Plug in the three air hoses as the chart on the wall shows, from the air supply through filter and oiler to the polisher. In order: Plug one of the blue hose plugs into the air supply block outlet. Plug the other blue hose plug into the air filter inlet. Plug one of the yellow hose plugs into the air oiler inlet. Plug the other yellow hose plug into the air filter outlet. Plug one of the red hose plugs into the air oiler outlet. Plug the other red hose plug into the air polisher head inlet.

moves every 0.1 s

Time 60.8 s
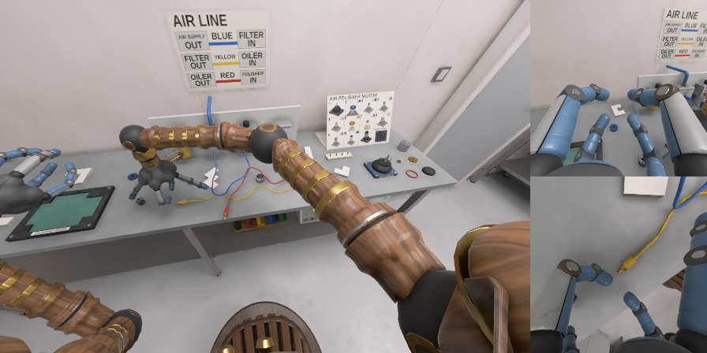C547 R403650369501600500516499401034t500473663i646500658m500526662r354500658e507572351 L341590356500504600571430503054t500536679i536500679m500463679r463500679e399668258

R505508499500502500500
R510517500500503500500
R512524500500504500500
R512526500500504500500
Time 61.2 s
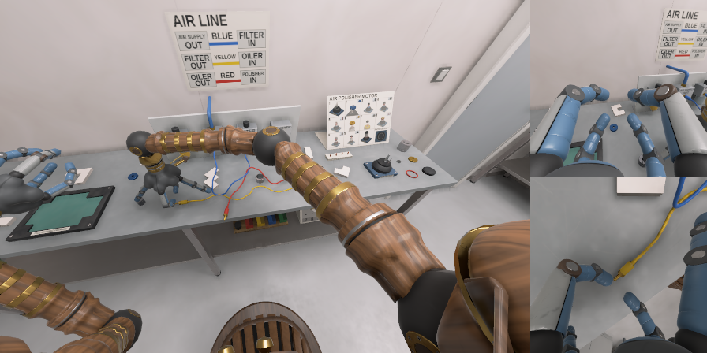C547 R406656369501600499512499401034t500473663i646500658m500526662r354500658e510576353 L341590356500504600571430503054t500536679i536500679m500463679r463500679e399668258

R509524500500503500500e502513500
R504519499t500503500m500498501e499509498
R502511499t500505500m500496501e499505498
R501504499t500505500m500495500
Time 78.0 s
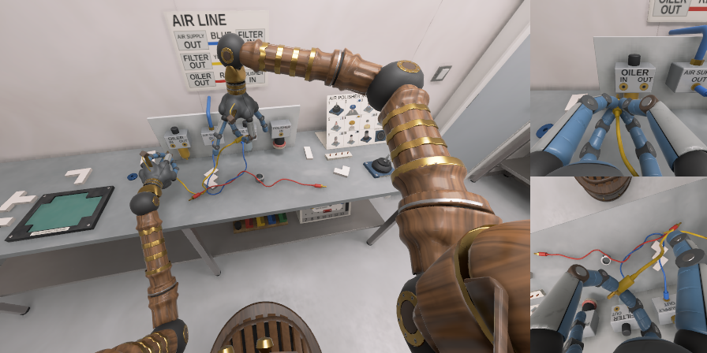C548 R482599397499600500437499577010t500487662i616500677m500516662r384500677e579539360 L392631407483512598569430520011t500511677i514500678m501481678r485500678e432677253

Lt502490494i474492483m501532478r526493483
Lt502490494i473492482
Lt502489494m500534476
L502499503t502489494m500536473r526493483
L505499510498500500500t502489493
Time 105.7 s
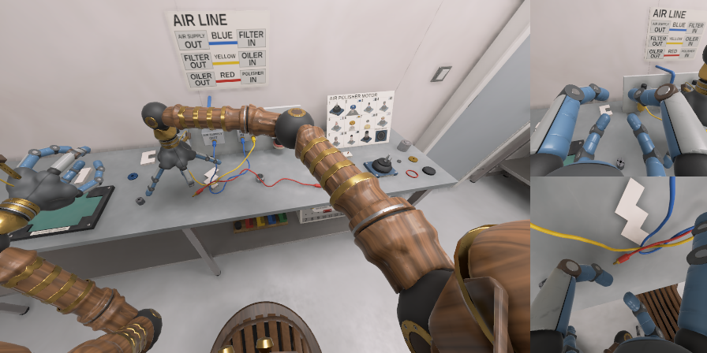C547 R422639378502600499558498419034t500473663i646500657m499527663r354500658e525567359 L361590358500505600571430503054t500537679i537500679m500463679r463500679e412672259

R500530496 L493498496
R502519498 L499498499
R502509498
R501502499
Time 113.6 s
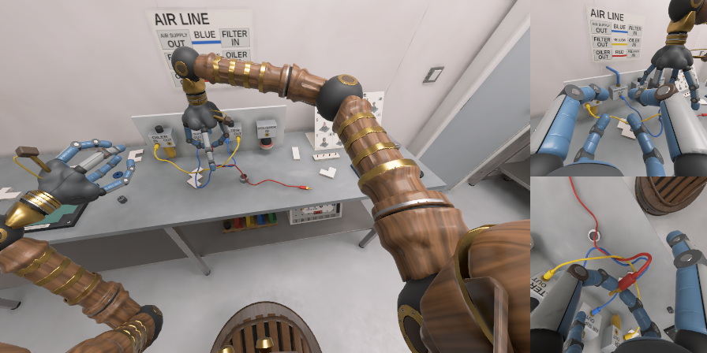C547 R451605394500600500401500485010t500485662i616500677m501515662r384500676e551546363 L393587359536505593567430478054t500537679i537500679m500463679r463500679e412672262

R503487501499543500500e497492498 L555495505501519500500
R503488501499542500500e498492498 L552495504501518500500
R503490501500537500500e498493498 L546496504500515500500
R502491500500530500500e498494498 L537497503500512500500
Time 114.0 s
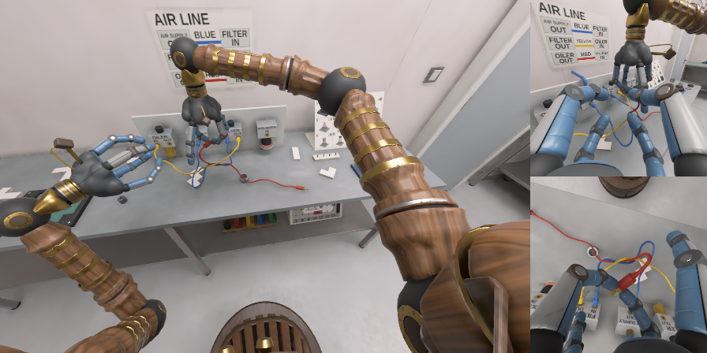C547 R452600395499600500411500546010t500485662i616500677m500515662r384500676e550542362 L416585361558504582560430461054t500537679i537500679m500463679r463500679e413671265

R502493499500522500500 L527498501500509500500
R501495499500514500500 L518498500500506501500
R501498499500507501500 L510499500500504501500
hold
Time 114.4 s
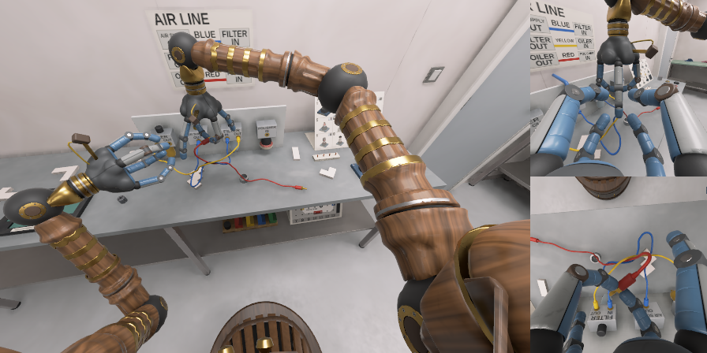C547 R452598395499600500424500565010t500485662i616500677m500515662r384500676e550541362 L424585361565505576556430456054t500537679i537500679m500463679r463500679e413670268

R502499499500500500500
hold
L503498500
L510497509498499502500
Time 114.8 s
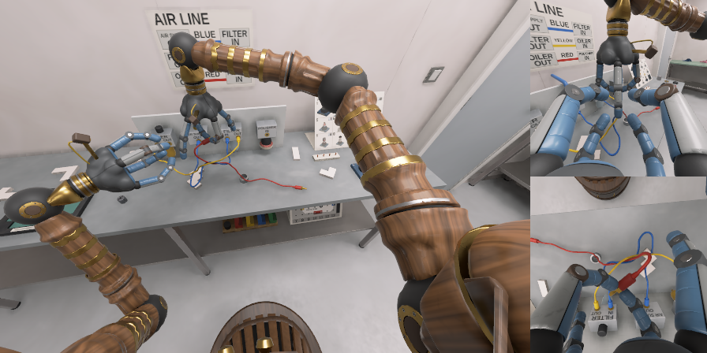C547 R452599395499600500425500566010t500485662i616500677m500515662r384500676e550541362 L425585362566505575556430455054t500537679i537500679m500463679r463500679e413670268

L518496520496499504500
R502499500 L527499531496500503500
L534503538497500502500
L535506538
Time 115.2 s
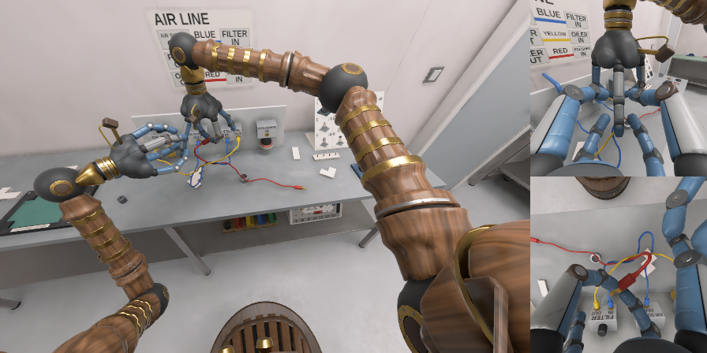C548 R452599395499600500425500566010t500485662i616500677m500515662r384500676e550541361 L435586375566512575559430459054t500537679i537500679m500463679r463500679e414667276

L532508534t500497500i497500500m500503500r502500500
L524514525t500497499i496500499m500504499r504500499
R501498498500501501500 L516519516t500490496i485500494m500515494r515500494
L509520508t500496500i496500500m500504500r504500500
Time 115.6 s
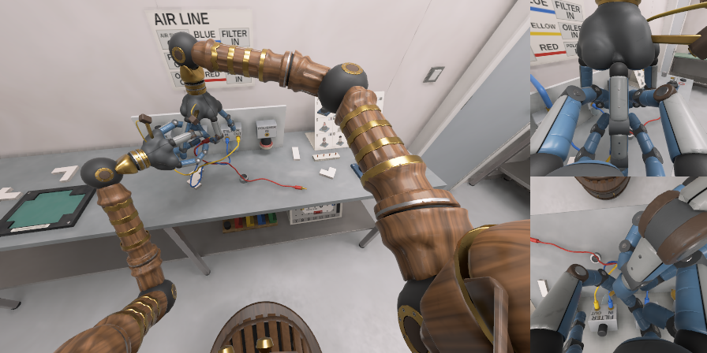C548 R452598395499600500425499566010t500485662i616500677m500515662r384500676e550541361 L446592387566512575559430459045t500533677i532500677m500468677r468500677e419668277

R501499499500500500500 L505517504i498500501m500502501r502500501
L502511501t500500502i503500503r498500503
Lt500493497i489500495m500511495r511500495
Lt500499501i500500501m500500501r500500501
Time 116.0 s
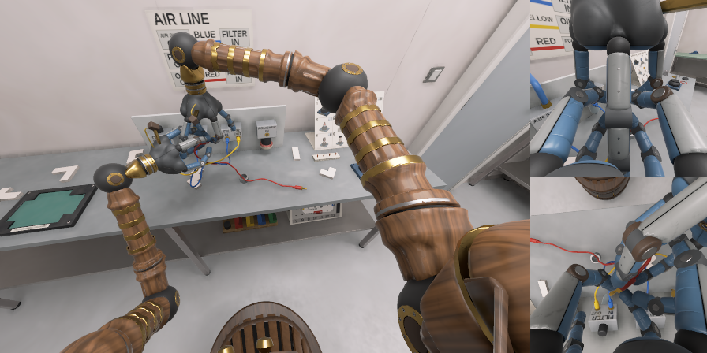C548 R452599395499600500425499566010t500485662i616500677m500515662r384500676e550541361 L447597388565512575559430459037t500529678i528500678m500472677r472500678e421670274

Lt500496498i493500497m500507497r506500497
Lt500502502i504500503m500496503r496500503
Rm499474477 Lt500497501i499500502m500501502r501500502
hold
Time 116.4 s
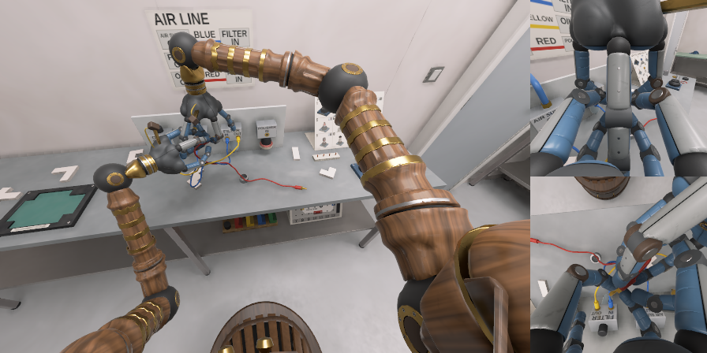C548 R452599395499600500425499566010t500485662i616500677m500515662r384500676e550541361 L447597388565512575559430460033t500526679i526500679m500474679r474500679e421670274

Lt500496501i497500501m500503501r503500501
Lt500495500i495500500m500505500r505500500
Lt500495500i494500500m500506500r505500500
Lt500494500i494500500m500506500r506500500
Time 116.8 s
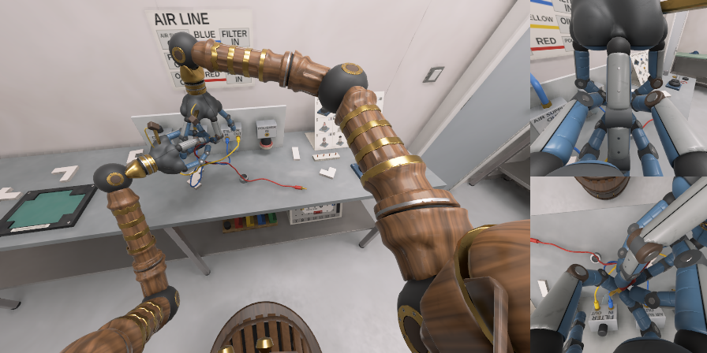C548 R452599395499600500425499566010t500485662i616500677m500515662r384500676e550541361 L447597388565512575559430460022t500520679i521500679m500479679r478500679e421670274

Lt500495500i494500500m500506500r506500500
Lt500495500i494500500m500506500r506500500
Lt500494499i494500499m500506499r506500499
Lt500496498i494500497m500506497r506500497
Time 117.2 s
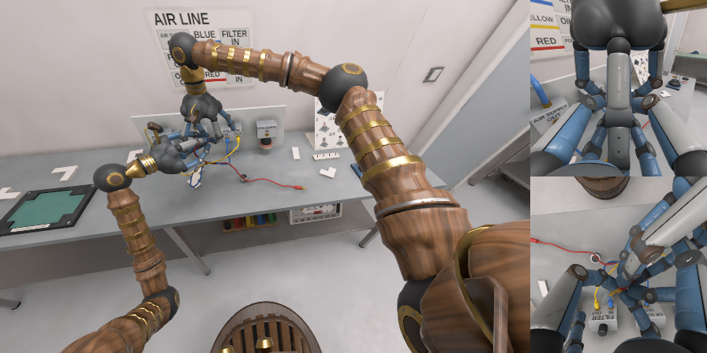C548 R452599395499600500425499566010t500485662i616500677m500515662r384500676e550541361 L447597388565512575559430460014t500516680i516500680m500483680r483500680e421670274

Lt500486491i480500487m500521486r521500487
Lt500477484i467500476m500534475r534500476
Lt500473481i462500470m500539469r539500470
Lm500538471
Li463500472
hold
Lm499538471
Rt500513490m499480484
R502499500t500504497m500492495
R503499501t500499500m500501500
R504499501t500499500
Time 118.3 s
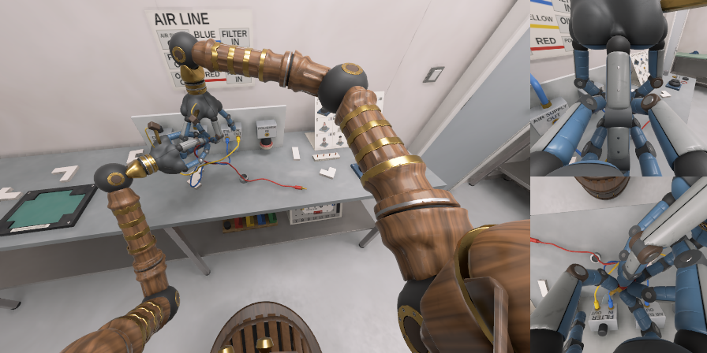C548 R452598395499600500425499566011t500485663i616500677m501515663r384500676e550541361 L447597388565512575559430460011t500515678i515500678m500484679r484500679e421670274

R504499502t500498500m499502500
R507498505t500497500m499502500 L501498498
R510496508t500494500i506500497m499506500r495500498
R511488510t500491500i517500491m500510500r483500491
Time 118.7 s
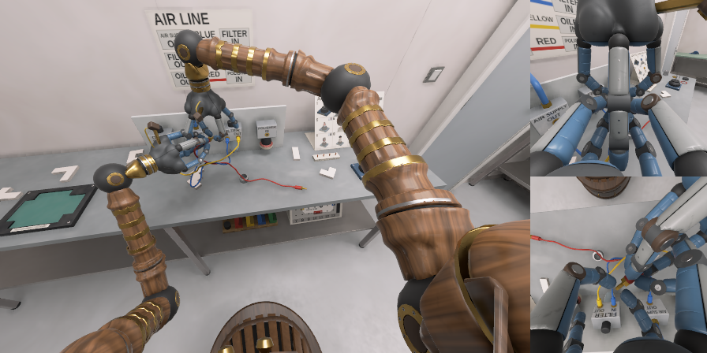C548 R455598398499600500425499566018t500481663i617500677m500518663r383500676e552541362 L447597388565512575559430460011t500515678i515500678m500484679r484500679e421670274

R511480510i523500486r480500488
R509470507i520500487r481500488e498485496
R505464503i513500490m500502500r486500490e494481494
R500463498i508500493r490500492e490483494
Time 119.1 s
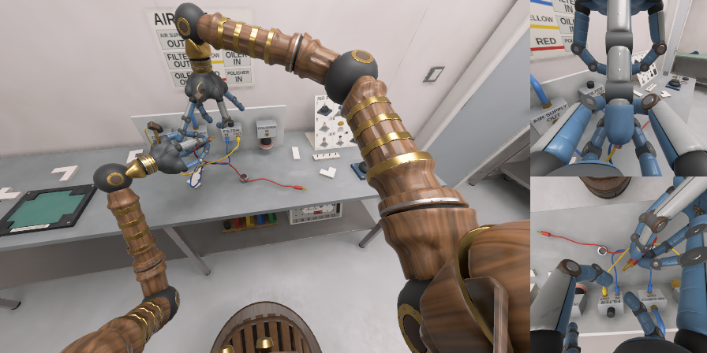C548 R458584401499600500425499567033t500474663i642500662m500527663r359500662e552534360 L447596388565512575559430460011t500514678i515500678m500484679r484500679e421670274

R501470495500501500500i504500496e492488496
R518490494500507500500i505500496r497500497e515495500
R539511495500513500500e540504503
R552521497500517500500r499500499e551508503
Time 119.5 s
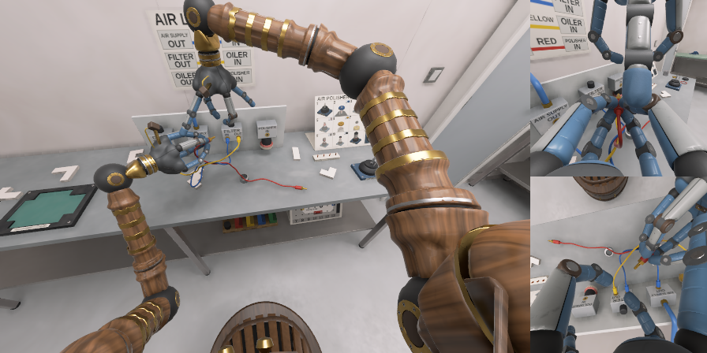C547 R466581400499600500432499574034t500474663i644500660m500527663r355500658e561531359 L447597388565512575559430460011t500514678i515500678m500484679r484501679e422670274

R556522496500518500500e553509500 Lt500475483i464500473r538498471
R555522494499518500500e553509497
R555522493499517500500i500499500e553509494
R555524494499517499500i498499502e550510492
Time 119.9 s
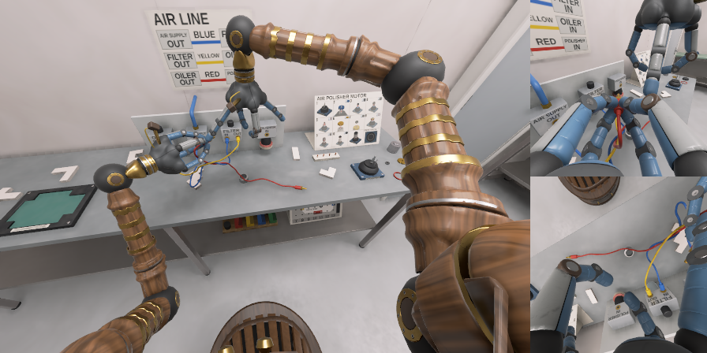C548 R492592397499600501458498591034t500474663i647500657m500527663r354500657e585534357 L447597388565512575559430459011t500514678i515500678m500484679r484500679e421670274

R555524495499517499500i499500501e549511489
R555523496499517500500e547511487
R554521496500518500500e545508484
R552522495500518499500e542510483
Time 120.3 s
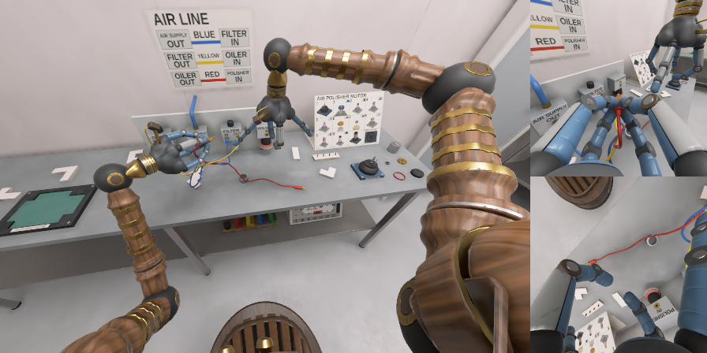C548 R516603395499600501485498599034t500474663i646500657m500527663r354500657e607537350 L447597388565512575559430460011t500514678i515500678m500484679r484500679e421670274

R550525494499517500500e540512482
R549529495499515500500
R547533496500514499500
R541539497500513499500e530521484
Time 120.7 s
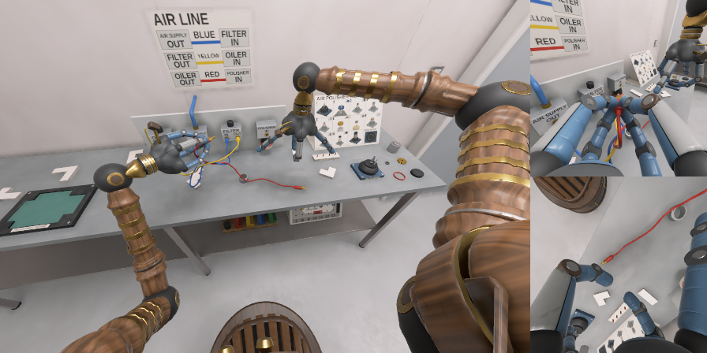C547 R537617393499600501508499600034t500474663i646500657m500527663r354500657e625544341 L447596388565512575559430460011t500514678i515500678m500484679r484500679e420670274

R535542499500512500500e523520487
R528545499500509500500e517523491
R521546499500505500500e511525495
R513542499500503500500
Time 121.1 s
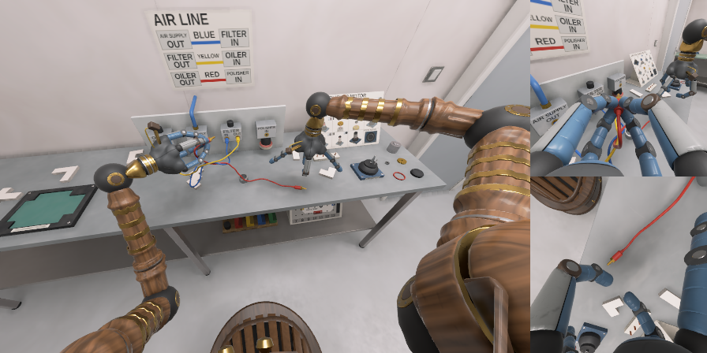C547 R549637393499600500520500598034t500474663i646500657m500527663r354500657e634553336 L447597388565512575559430460011t500514678i515500678m500484679r484500679e420670274

R506534500
R502524500
R501516500
R500507499 Lm499539470r539498470
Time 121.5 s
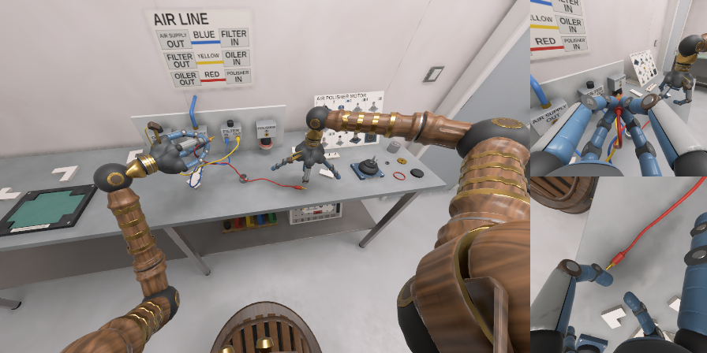C548 R550648394499600501521500598034t500474663i646500657m500527663r354500657e635561336 L447597388565512575559430460011t500514678i515500678m500484679r484500679e420670274

R499502499
hold
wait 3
R499498498
R498498498
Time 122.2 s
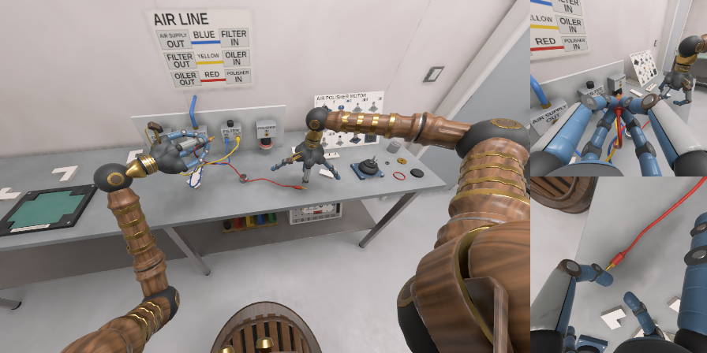C548 R550648394499600501520499598034t500474663i646500657m500527663r354500657e635561336 L447597388565512575559430460011t500514678i515500678m500484679r484500679e420670274

hold
hold
hold
R497509494500496500500
R496520490500492500500e497510503
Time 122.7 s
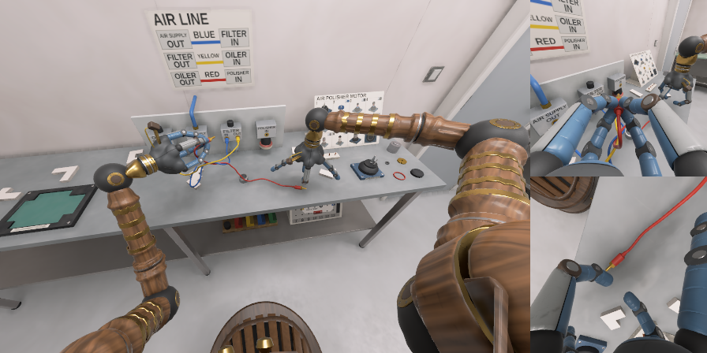C547 R550648394499600501520499598034t500474663i646500657m500527663r354500657e635562336 L447597388565512575559430460011t500514678i515500678m500484679r484500679e421670274

R495526488500491499500e496512504
R495527489500491499500e497514504
R496526492500494500500e498515502
R499521495500497500500t500503500m500497500
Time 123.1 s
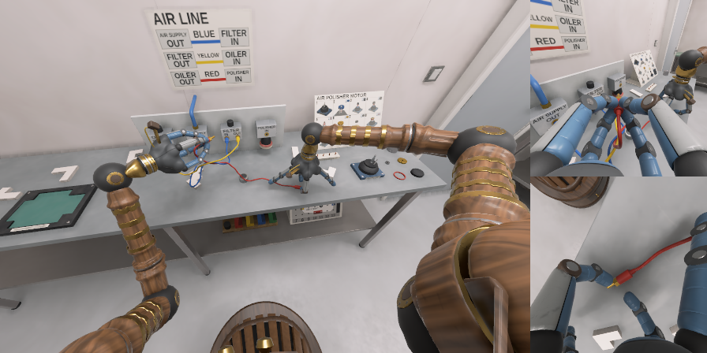C548 R548661389500600500506500600034t500474663i646500657m500527663r354500657e634567337 L447596388565512575559430460011t500514678i515500678m500484679r484500679e420669275

R499512497t500505500m500495500 Lr539497469
R499504499m500495500 Lt499476483i465499474
R499501499t500505500m500495500
R499501499t500505500m500495500
